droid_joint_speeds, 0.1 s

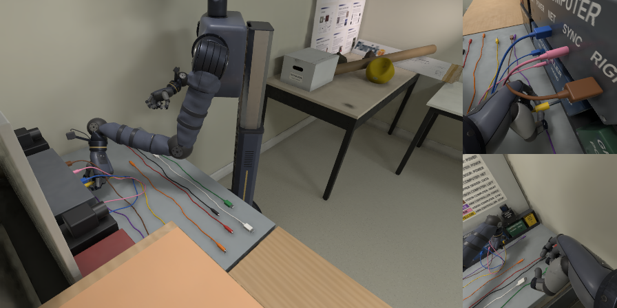R joints -34 7 4 132 62 -56 10, 319 -84 161, 0 87 -50, 100 1 0, 13, tips 17 27 107, 17 67 108, 6 43 74, -10 40 66, -21 39 59. L joints 15 6 -10 87 -27 -106 148, 510 326 47, 48 19 -86, 68 -70 23, 3, tips 18 -33 106, 18 -59 108, 7 -44 67, -10 -42 60, -21 -41 55. Torso joints 762. Base. Camera 58 1108 786, -7 -80 -59, -100 4 6

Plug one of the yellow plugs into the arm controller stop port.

[0.00, 0.00, 0.00, 0.00, 0.00, 0.00, 0.00, 0.86, 0.000, 0.000, 0.000, 0.000, 0.000, 0.000, 0.000, 0.000, 0.000, 0.000, 0.000, 0.000, 0.000, 0.000, 0.000, -0.03, 0.01, 0.17, 0.12, 0.20, 0.08, -0.08, 1.00, 0.000, 0.000, 0.000, 0.000, 0.000, 0.000, 0.000, 0.000, 0.000, 0.000, 0.000, 0.000, 0.000, 0.000, 0.000, 0.000, 0.000, 0.000, 0.00]
